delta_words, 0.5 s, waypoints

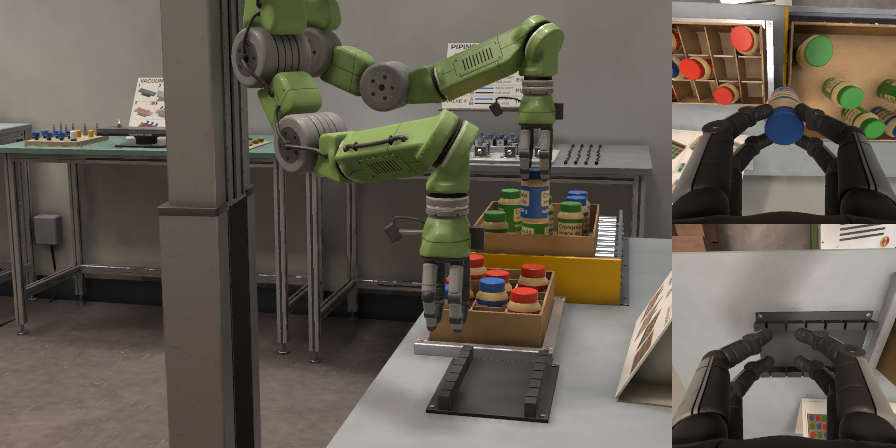R 154 412 1434, 0 100 -1, 26 1 97, 24, tips 19 -20 146, 18 20 146, -18 20 146, -18 -20 147. L 382 280 1976, 0 100 1, 27 -1 96, 22, tips 20 19 146, 18 -20 146, -18 -18 146, -18 19 145. Base. Camera 474, 0 19 98, 100 1 0

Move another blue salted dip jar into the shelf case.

R right 0 open 1t500500500i500500500m500500500r500500499 L left 42 down 45 near 187 tipnear 1 close 14t499476489i501532483m501532484r501469484 B500500500
